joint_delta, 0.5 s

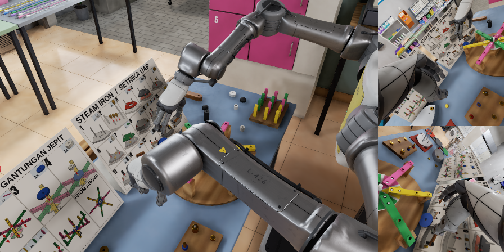R joints 99 22 -85 87 86 -42 4, 646 210 152, 20 -3 -98, 13 99 0, 79, tips 11 3 134, 25 98 136, 7 99 136, -11 43 71. L joints 110 120 -103 119 110 -56 -6, 483 533 244, 0 0 -100, -92 40 0, 32, tips 15 -27 134, 25 -75 135, 7 -75 135, -11 -44 71. Torso joints 626. Base. Camera 205 849 804, 38 -65 -66, -87 -48 -2

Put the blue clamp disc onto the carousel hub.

R495493507477517498461501t500500500i500500500m500500500r500500500 L500500500500500500500499t500501500i500501500m500500500r500500500 B500500500
